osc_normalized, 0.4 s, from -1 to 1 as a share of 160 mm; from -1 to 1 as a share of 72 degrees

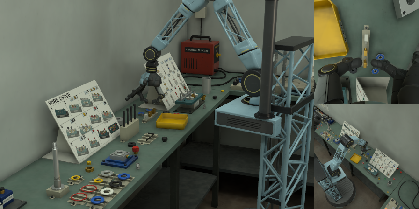R 641 106 89, 6 1 -100, 97 22 6, 21, tips 0 -23 158, 30 125 157, 0 21 160, -30 125 156. Base. Camera -812 2098 809, 55 -78 -28, -82 -57 -1

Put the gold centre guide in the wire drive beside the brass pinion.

[0.005, -0.001, -0.071, 0.000, 0.000, 0.000, 0.73, 0.000, 0.000, 0.000, 0.000, 0.000, 0.000, 0.000, 0.000, 0.000, 0.000, 0.000, 0.000, 0.000, 0.000, 0.000]
